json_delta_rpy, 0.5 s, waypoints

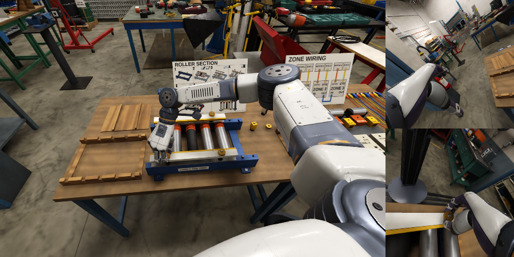R 490 -113 131, 0 0 -100, -62 78 0, 18, tips 16 31 123, 24 61 125, 6 66 124, -10 40 62, -21 39 56. L 440 395 485, 42 0 -91, -91 0 -42, 96, tips 15 12 123, 21 -106 124, 4 -106 125, -13 -107 122, -28 -104 102. Base. Camera 121 -37 663, 61 -31 -72, -45 -89 0

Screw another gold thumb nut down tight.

{"right": {"position": {"x": 0.7, "y": 1.3, "z": 0.4}, "rotation": {"roll": 0.0, "pitch": 0.1, "yaw": -2.7}, "grip": 0.04, "thumb": {"thumb_x": 2.1, "thumb_y": 33.8, "thumb_z": -15.9}, "index": {"index_x": -4.3, "index_y": -23.2, "index_z": -10.5}, "middle": {"middle_x": -0.6, "middle_y": -15.7, "middle_z": -6.4}, "ring": {"ring_x": 0.0, "ring_y": 0.0, "ring_z": -4.0}, "little": {"little_x": -0.2, "little_y": 1.5, "little_z": -4.1}}, "left": {"position": {"x": 0.5, "y": 0.6, "z": -0.4}}}
